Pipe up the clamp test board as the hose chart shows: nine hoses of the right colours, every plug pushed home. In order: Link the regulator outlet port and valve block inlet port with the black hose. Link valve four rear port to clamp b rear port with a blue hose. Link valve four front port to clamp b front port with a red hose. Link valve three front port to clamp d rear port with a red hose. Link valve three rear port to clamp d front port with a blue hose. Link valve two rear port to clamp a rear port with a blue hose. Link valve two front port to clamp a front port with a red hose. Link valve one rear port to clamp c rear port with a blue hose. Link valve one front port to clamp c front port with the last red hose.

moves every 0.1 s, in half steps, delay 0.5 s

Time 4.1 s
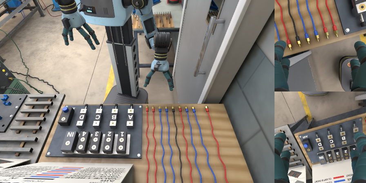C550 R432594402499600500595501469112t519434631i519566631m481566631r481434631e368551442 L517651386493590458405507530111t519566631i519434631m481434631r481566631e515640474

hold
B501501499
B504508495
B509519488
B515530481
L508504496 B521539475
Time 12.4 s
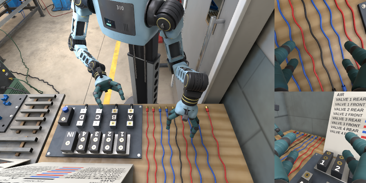C550 R463636353544503410410499456079t519453631i519548632m481548632r481451632e396636466 L537656330486593467406498535079t519547631i519452631m481452631r481548631e543641415

R500536493t500496500i500505500m500504500r500495500 L482562588530482496500t500492497i500508495m500508495r500492495
R499534494502502501500 L487562564520488499500t500498498i500508497m500508497r500492497
R501528496503502500500t500492501 L491558540514492500500t500497500i500502499m500502499r500497499e494488530
L495540521t500499500i500501499m500501499r500498499e500494514
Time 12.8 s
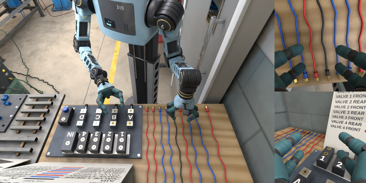C550 R464644350544503410410499456055t519464631i519535631m481535631r481465631e402639466 L539663348497598482401500514043t519529613i519469616m481469616r481531617e539640426

R500508500 Lt500496498i500504497m500504497r500496497
Lt500499499i500501499m500501499r500499499
Rm500501500 Lt500497498i500506497m500506497r500494497
Lt500494497i500509495m500509495r500491495
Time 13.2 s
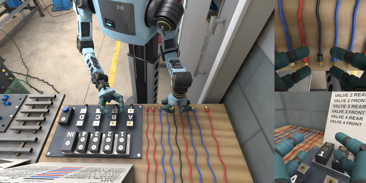C550 R464650348544503410410499456056t519463631i519535631m481534631r481465631e407640467 L537674362500600497400500504027t519522609i519478610m481478610r481522610e535637437

Lt500501501i500499501m500499501r500501501
Li500497503m500497503r500503503
hold
L500498503t500501501
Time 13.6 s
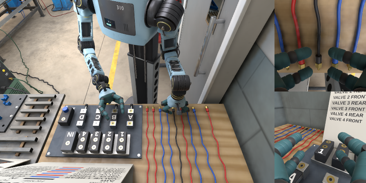C550 R464652348543504410410500457060t519461631i519538631m481537631r481462631e409641467 L536678363500600500400500503022t519519608i519480608m481480608r481520608e535636439

hold
hold
hold
L500510503e508496503
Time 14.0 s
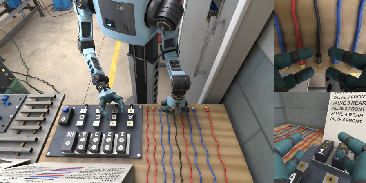C550 R464652348543504410410500457060t519461631i519538631m481538631r481462631e409641467 L536678363500600500400500503020t519519608i519482608m481482608r481518608e535636439

L504520505e517494507
L504530505e526490508
L504536505e520492509
L503536502
L502534504
L500526503
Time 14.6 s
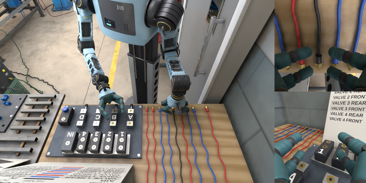C550 R464652348543504410410500457060t519461631i519538631m481538631r481462631e409641467 L536678363500600500400500503021t519519609i519481609m481481609r481519609e535636439

L500522503
hold
hold
Lr500502502
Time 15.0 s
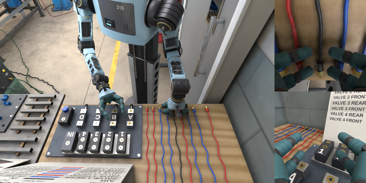C550 R464652348543504410410500457060t519461631i519538631m481538631r481462631e409641467 L537684364500600500400500503022t519519609i519481609m481481609r481519609e538635440

hold
Lm500499502r500503503
hold
Lt500505500i500496500m500494502r500508503
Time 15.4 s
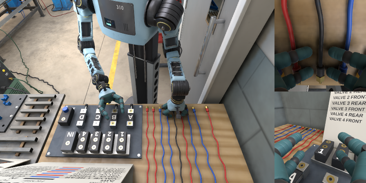C550 R464652348543503410410500457060t519461631i519538631m481538631r481462631e409641467 L537687364500600500400500503021t519519609i519481609m481482608r481518608e538635440

Li500495500r500509503
Lt500505500i500495500m500493502r500509503
Li500496501m500494503r500508504
Lt500502501i500497501r500507504
Lt500501500i500499500m500497502r500503502
Lt500498499i500504499m500503500r500497499
Lt500495497i500508496m500507497r500492496
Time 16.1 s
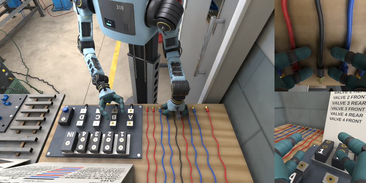C550 R464652348543503410410500457060t519461631i519538631m481538631r481462631e409641467 L537687364500600500400500503027t519522609i519479609m481480608r481520608e538635440

Lt500493497i500510495m500509496r500490495
Li500507497m500506498r500493497
L502506501t500502502i500495503m500493504r500505503
hold
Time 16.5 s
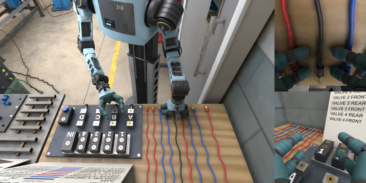C550 R464652348543503410410500457060t519461631i519538631m481538631r481462631e409641467 L537687364500600500400500503031t519524608i519476608m481478608r481523609e538635440

Lt500505503i500493504m500492504r500507504
Lt500507503i500494502m500493502r500506502
Lt500508504i500494503m500492503r500507503
Lt500508504i500493503m500492503r500507503
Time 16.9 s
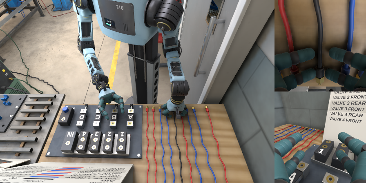C550 R463652348543503410410500457060t519461631i519538631m481538631r481462631e409641467 L537688364500600500400500503018t519519607i519485604m481486605r481515604e538635440

Lt500507504i500494503m500493503r500506503
Li500494502m500494503r500505502
Lt500506503i500495502r500505502
Lr500505502
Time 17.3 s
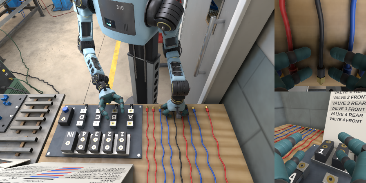C550 R464652348543504410410500457060t519461631i519538631m481538631r481462631e409641467 L537687364500600500400500503027t519522608i519479608m481479607r481521608e538635440

Lm500494503r500505503
Li500496503
hold
Lt500505503i500496502
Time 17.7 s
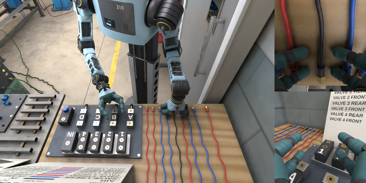C550 R464652348543503410410500457060t519461631i519538631m481538631r481462631e409641467 L537687364500600499400500503033t519525609i519475609m481475609r481525609e538635440

Li500496502m500495503
hold
Lt500497501i500503501m500503501r500497501
Lt500496500i500504500m500504500r500496500
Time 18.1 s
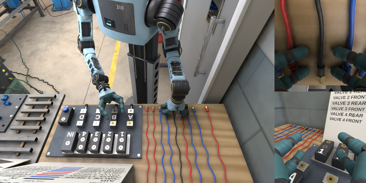C550 R464652348543503410410500457060t519461631i519538631m481538631r481462631e409641467 L537687364500600499400500503034t519525610i519475609m481475609r481525609e538635440

Lt500496499
Lt500497499i500505499m500505499r500494499
Lt500495500i500505500m500505500r500495500
Lt500495500i500505500r500495500
